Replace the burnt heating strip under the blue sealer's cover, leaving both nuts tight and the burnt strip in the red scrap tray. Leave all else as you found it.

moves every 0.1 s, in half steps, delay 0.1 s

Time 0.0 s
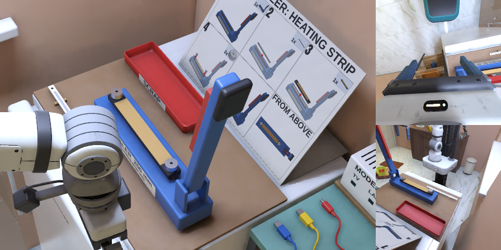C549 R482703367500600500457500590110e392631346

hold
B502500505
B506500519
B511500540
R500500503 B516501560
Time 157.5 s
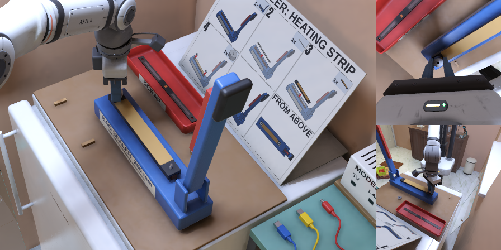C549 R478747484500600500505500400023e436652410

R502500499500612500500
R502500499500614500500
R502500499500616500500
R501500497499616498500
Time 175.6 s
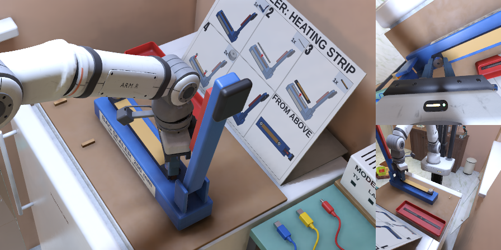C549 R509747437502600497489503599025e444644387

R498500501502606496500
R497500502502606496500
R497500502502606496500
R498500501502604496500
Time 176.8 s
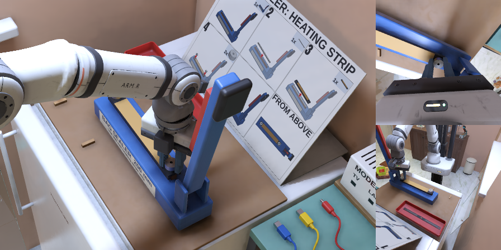C549 R509747437501600497584498445023e444644387

hold
hold
R499498498499498498514
R499498498499498498510
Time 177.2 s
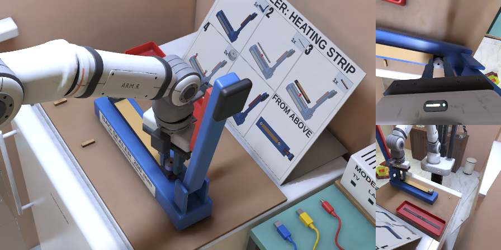C549 R509747437501600498576498436023e444644387

hold
hold
R500500500499492498500
R501500502498458501500
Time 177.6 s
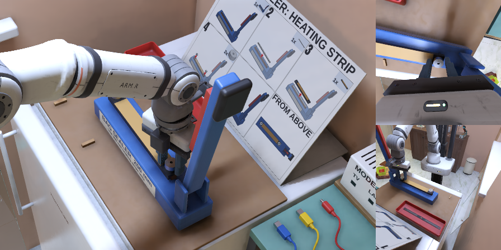C549 R508747437501600497577497436033e444644387

R498500501499420503500
R500500500499398503500
R500500500499394503500
R500500500497394502500
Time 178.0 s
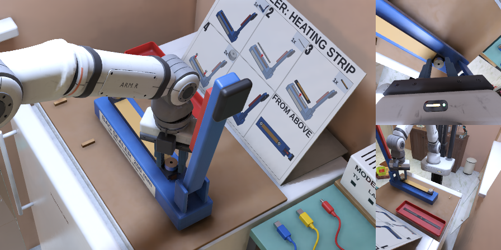C549 R508747437502600498598498479033e444644387

R500500500497392502500
R500500500498392504500
R499500498498394504500
R500500500498394504500
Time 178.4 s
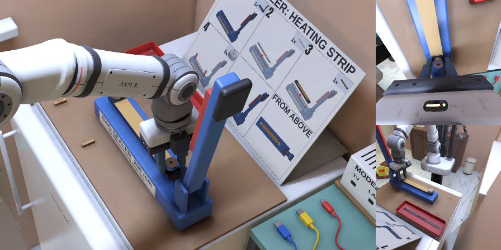C549 R508747437502600497585500553033e444644387

R500498500498394504500
R500498500498394504500
R500500500499394503500
R500500500499394503500
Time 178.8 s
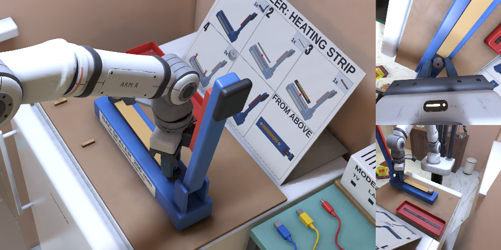C549 R508747437502600497525503597033e444644387

R499498498498394504500
R499498498497394502500
R500500500497392502500
R500500500498392504500
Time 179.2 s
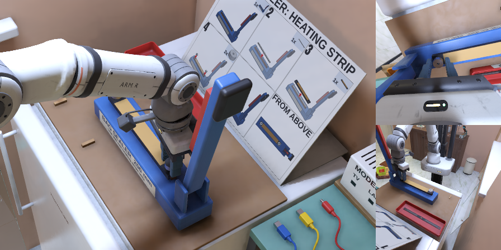C549 R508747437502600497451504587033e444644387

R500500500498394504500
R500500500499394503500
R500500500499400503500
R500500500498436501500
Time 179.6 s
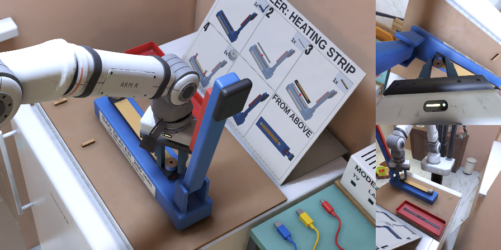C549 R508747437502600497404503529033e444644387

hold
R500500500500496500500
R499500498500500500467
hold
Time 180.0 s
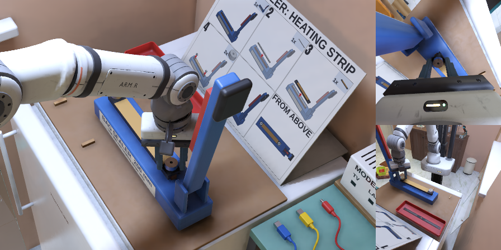C549 R509747437502600497400502500033e444644387

R500498500
R500498500
hold
hold
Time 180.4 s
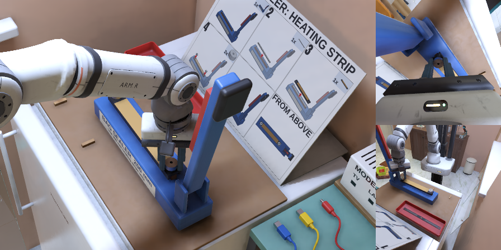C549 R509747437502600497400502500024e444644387

R500498500500506500500
R500498500502542499500
R500498500501582497500
R500498500502602496500
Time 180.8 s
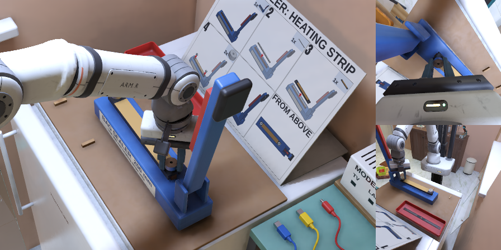C549 R509747437502600497402502520023e444644387

R501498502502606496500
R501498502501606494500
R499498503501606494500
R499498503503608493500
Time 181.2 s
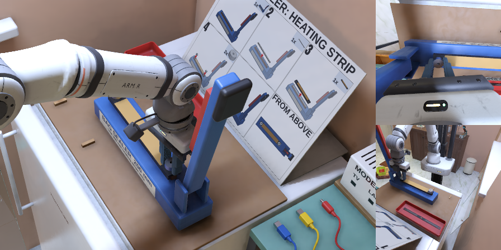C549 R509747437500600497443503582023e444644388

R499498503501608494500
R498498501501606494500
R498498501501606494500
R498498501501606494500
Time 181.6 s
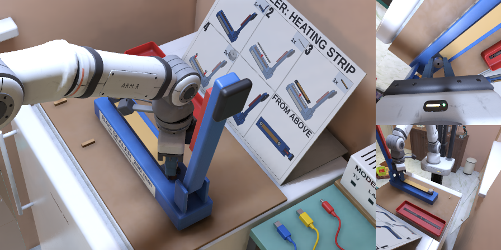C549 R508747437501600497516503599023e444644387

R498498501502606496500
R498498501502606496500
R498498501502606496500
R498498501502606496500
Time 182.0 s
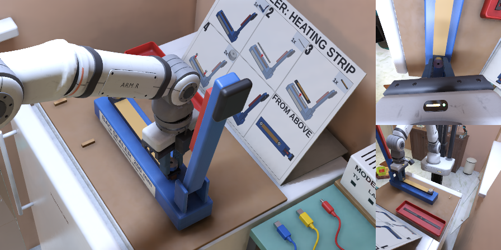C549 R508747437501600497580501560023e444644387

R498498501504608495500
R498498501503608493500
R498498501503606493500
R498498501501606494500
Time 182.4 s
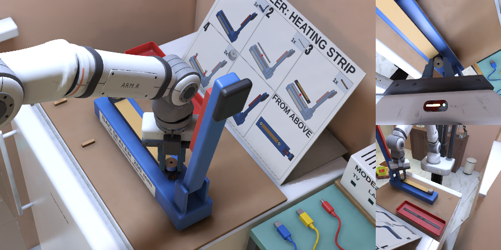C549 R508747437501600497599499488023e444644387

R498498501501600494500
R498498501501564494500
hold
R498498501501504497500
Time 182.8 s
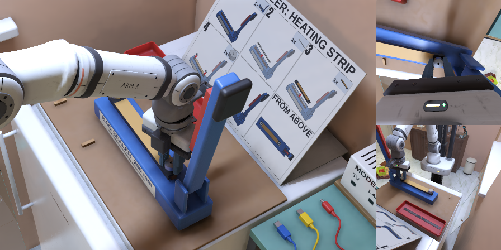C549 R508747437501600497577498437023e444644387

hold
hold
R498498501499498498514
R498498501499498498510
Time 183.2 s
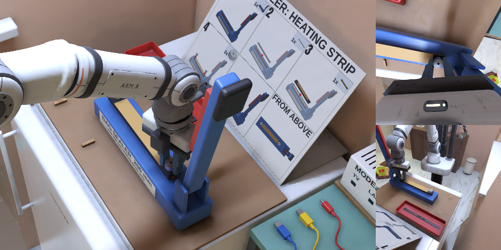C549 R508747437501600497577498436023e444644387

hold
hold
R502500499500492500500
R500500500500458500500
